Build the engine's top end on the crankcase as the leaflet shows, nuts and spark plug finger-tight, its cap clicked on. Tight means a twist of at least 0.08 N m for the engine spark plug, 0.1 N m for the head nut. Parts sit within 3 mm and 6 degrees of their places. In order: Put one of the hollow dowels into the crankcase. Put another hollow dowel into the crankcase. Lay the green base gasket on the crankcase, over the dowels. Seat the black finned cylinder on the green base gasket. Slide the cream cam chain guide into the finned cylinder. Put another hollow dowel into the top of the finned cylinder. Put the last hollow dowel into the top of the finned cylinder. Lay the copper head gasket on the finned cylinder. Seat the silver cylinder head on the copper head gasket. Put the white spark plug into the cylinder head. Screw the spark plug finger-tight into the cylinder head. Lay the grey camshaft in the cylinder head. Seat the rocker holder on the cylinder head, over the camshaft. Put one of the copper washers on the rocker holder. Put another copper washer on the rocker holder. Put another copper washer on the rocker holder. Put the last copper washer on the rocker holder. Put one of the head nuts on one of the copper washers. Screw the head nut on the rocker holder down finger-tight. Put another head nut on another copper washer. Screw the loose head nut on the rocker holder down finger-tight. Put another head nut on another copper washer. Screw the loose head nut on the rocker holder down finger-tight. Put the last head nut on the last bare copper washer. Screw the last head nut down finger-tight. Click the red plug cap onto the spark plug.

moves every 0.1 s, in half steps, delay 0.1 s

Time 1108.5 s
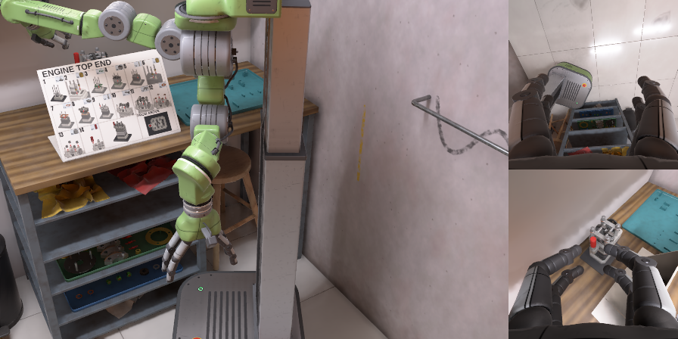C532 R337666707519566573597500474032t518476646i518524647m482524646r482476646e402631657 L474712485500600500408500460126t518574647i518426647m482426647r482574647e476664561

hold
hold
hold
hold
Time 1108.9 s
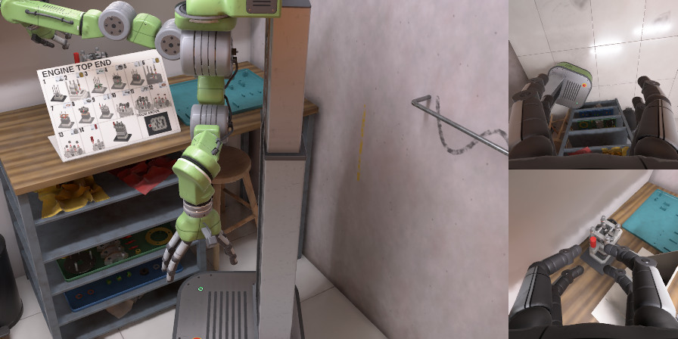C532 R337666707519566573597500474032t518476646i518524647m482524646r482476646e402631657 L474712485500600500408500460126t518574647i518426647m482426647r482574647e476664561

hold
hold
hold
hold
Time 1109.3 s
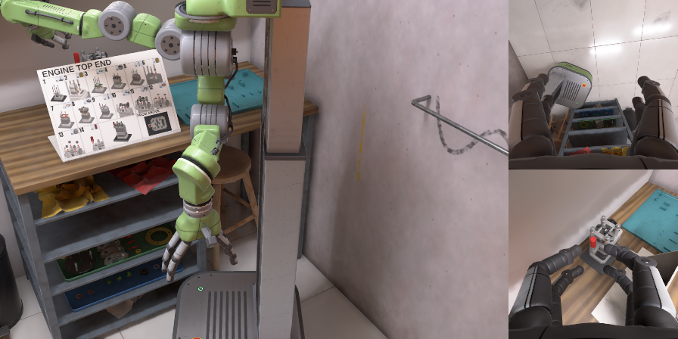C532 R337666707519566573597500474032t518476646i518524647m482524646r482476646e402631657 L474712485500600500408500460126t518574647i518426647m482426647r482574647e476664561

done
